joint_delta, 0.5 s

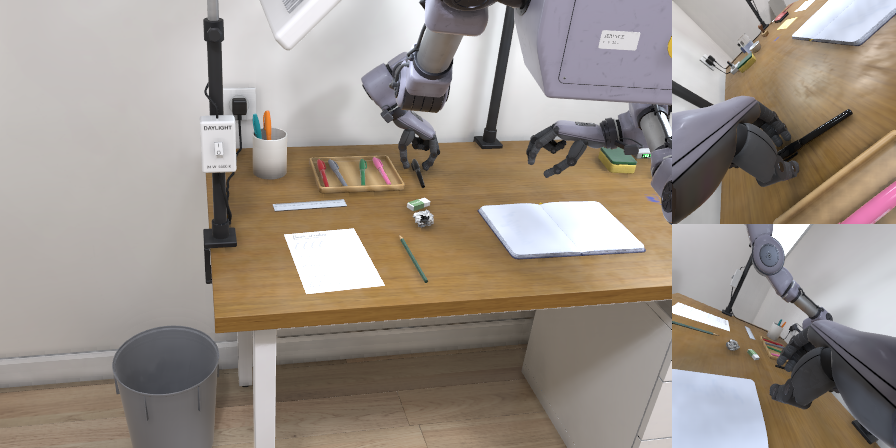R joints -6 -3 113 65 -89 -63, 365 -38 860, -1 55 -84, 25 81 53, 28, tips 15 25 124, 22 69 125, 5 68 126, -11 40 66, -27 37 60. L joints 37 4 47 40 -83 -92, 562 204 755, 0 0 -100, -9 100 0, 32, tips 15 -24 124, 23 -70 126, 5 -70 125, -11 -40 66, -27 -38 59. Torso joints 566. Base. Camera -1018 391 1479, 87 0 -50, 3 -100 5

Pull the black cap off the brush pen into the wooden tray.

R500500500500500500499t500500500i500500499m500499500r500500501l500500500 L500500497500503498490t499496500i499505500m500506500r500500500l500500500 B500500500
